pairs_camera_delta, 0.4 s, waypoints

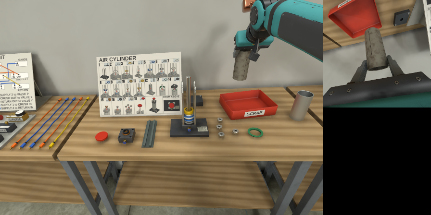R 321 -211 720, 11 21 97, -99 3 10, 55. Base. Camera 539, -9 -83 -56

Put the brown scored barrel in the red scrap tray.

position x=+68 y=+54 z=+67 rotation rx=-0.8 ry=+0.4 rz=+0.2 grip=-3 | base forward=+0 left=+0 turn_left=+0.0
